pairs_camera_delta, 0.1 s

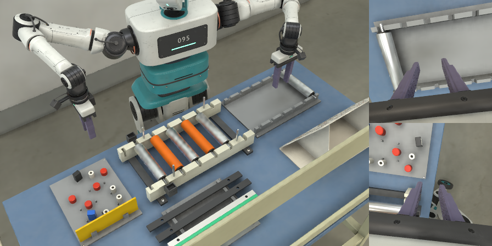R -348 29 1461, 3 68 74, -56 -60 57, 39. L 411 -176 1707, 1 68 73, -83 41 -37, 52. Base. Camera 1248, -2 -68 -74

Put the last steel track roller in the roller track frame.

R: position x=+0 y=+0 z=+0 rotation rx=+0.0 ry=-0.1 rz=+0.0 | L: position x=+43 y=-19 z=+24 rotation rx=+0.5 ry=+0.4 rz=-0.5 | base forward=+0 left=+0 turn_left=+0.0
